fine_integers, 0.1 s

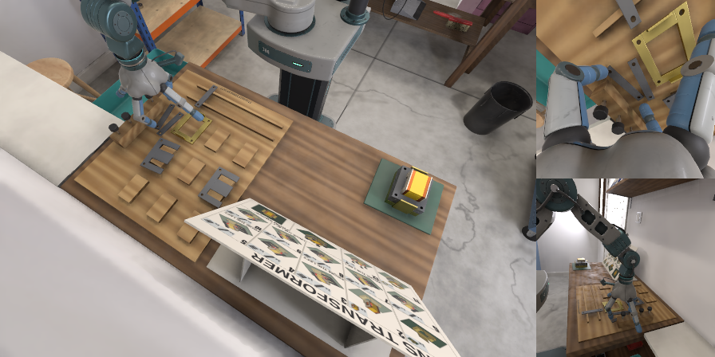R 496 -172 44, 0 0 -100, 98 20 0, 83, tips 0 -51 157, 125 0 138, 0 50 157, -124 0 138. Base. Camera 758 335 617, -37 -21 -91, -51 86 1
49640,-17151,4409,19831,24331,-15,8253,0,-5115,15741,12452,0,13766,0,5037,15718,-12386,0,13830,0,0,0

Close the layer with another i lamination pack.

49663,-17122,3068,19837,24325,-15,8334,0,-5173,15743,12433,0,13786,0,5072,15722,-12375,0,13874,-5,2,0
